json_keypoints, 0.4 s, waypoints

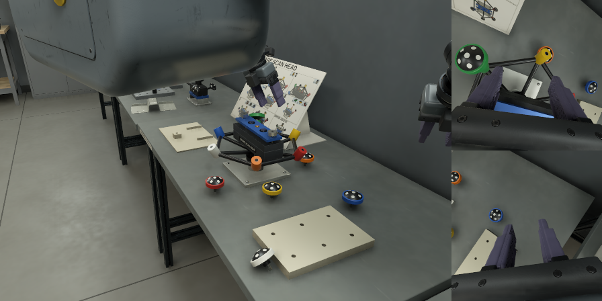R 530 -186 266, 51 26 -82, 45 -89 0, 36. L 608 313 205, 33 -25 -91, -5 -97 25, 70. Base. Camera -193 -383 531, 59 68 -43, 75 -66 0
{"right": {"points": [468.0, -216.5, 364.4, 517.1, -160.6, 266.2, 542.2, -210.6, 266.2]}, "left": {"points": [568.9, 343.5, 313.9, 606.0, 270.0, 215.8, 610.5, 356.7, 193.5]}, "base": [0.0, 0.0, 0.000]}

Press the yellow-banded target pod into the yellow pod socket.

{"right": {"points": [468.0, -216.3, 364.2, 517.1, -160.5, 266.0, 542.2, -210.5, 266.0]}, "left": {"points": [513.5, 212.6, 308.0, 542.5, 132.0, 210.8, 582.4, 220.3, 198.6]}, "base": [0.0, 0.2, 0.000]}
